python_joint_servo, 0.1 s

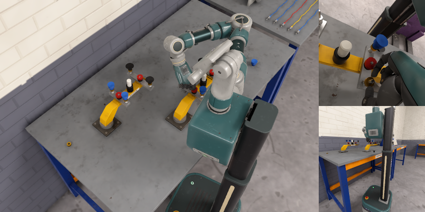R joints 81 79 -79 134 119 -98 -92, 270 -234 992, 11 -11 -99, -87 48 -15, 12, tips 18 27 107, 19 64 107, 7 45 63, -10 43 56, -22 42 51. Torso joints 691. Base. Camera -88 646 2155, 29 -50 -82, -88 -48 -2
arm.servo_j([1.422, 1.375, -1.375, 2.337, 2.074, -1.710, -1.611])
arm.gripper.move(0.012)
arm.move_thumb(0.018, 0.027, 0.107)
arm.move_index(0.019, 0.064, 0.107)
arm.move_middle(0.007, 0.045, 0.063)
arm.move_ring(-0.010, 0.043, 0.056)
arm.move_little(-0.022, 0.042, 0.051)
torso.move(0.691)
base.move(0.000, 0.000, 0.000)

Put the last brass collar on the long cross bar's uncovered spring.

arm.servo_j([1.471, 1.346, -1.360, 2.321, 2.127, -1.731, -1.561])
arm.gripper.move(0.018)
arm.move_thumb(0.017, 0.024, 0.107)
arm.move_index(0.018, 0.071, 0.108)
arm.move_middle(0.007, 0.043, 0.070)
arm.move_ring(-0.010, 0.041, 0.062)
arm.move_little(-0.022, 0.040, 0.056)
torso.move(0.692)
